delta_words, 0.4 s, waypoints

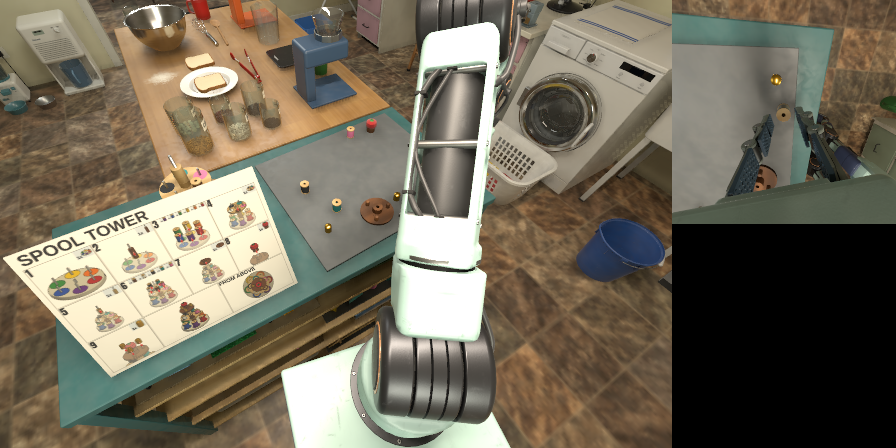R 309 622 589, 1 100 0, 76 -1 -65, 40. Base. Head -18 54. Camera 696, 0 81 58, 100 0 0

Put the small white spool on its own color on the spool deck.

R right 1 down 35 close 23 B500500500
